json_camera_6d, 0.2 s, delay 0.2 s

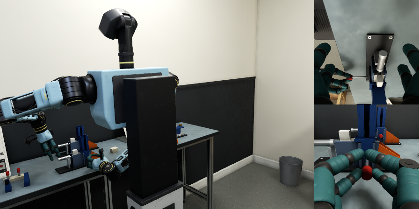R -359 301 1346, -63 -14 76, 77 -14 62, 0, tips 19 -11 128, 19 5 125, -19 15 130, -19 -14 131. L -557 258 1273, 24 92 32, -63 -11 77, 104, tips 19 60 131, 19 -60 131, -19 -60 131, -19 60 131. Base. Camera 579, -4 -98 -17
{"right": {"position": [-0.359, 0.301, 1.346], "rotation": [-0.021, -0.980, -0.195, 0.775, -0.140, 0.616], "gripper": 0.000, "thumb": [0.019, -0.011, 0.128], "index": [0.019, 0.005, 0.125], "middle": [-0.019, 0.015, 0.130], "ring": [-0.019, -0.014, 0.131]}, "left": {"position": [-0.557, 0.258, 1.273], "rotation": [-0.740, 0.386, -0.551, -0.630, -0.108, 0.769], "gripper": 0.104, "thumb": [0.019, 0.060, 0.131], "index": [0.019, -0.060, 0.131], "middle": [-0.019, -0.060, 0.131], "ring": [-0.019, 0.060, 0.131]}, "base": [0.000, 0.000, 0.000]}

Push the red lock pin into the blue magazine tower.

{"right": {"position": [-0.359, 0.301, 1.346], "rotation": [-0.021, -0.980, -0.195, 0.775, -0.139, 0.617], "gripper": 0.000, "thumb": [0.019, 0.004, 0.119], "index": [0.019, -0.014, 0.112], "middle": [-0.019, -0.018, 0.111], "ring": [-0.019, 0.019, 0.110]}, "left": {"position": [-0.557, 0.258, 1.273], "rotation": [-0.740, 0.385, -0.551, -0.630, -0.108, 0.769], "gripper": 0.104, "thumb": [0.019, 0.060, 0.131], "index": [0.019, -0.060, 0.131], "middle": [-0.019, -0.060, 0.131], "ring": [-0.019, 0.060, 0.131]}, "base": [0.000, 0.000, 0.000]}
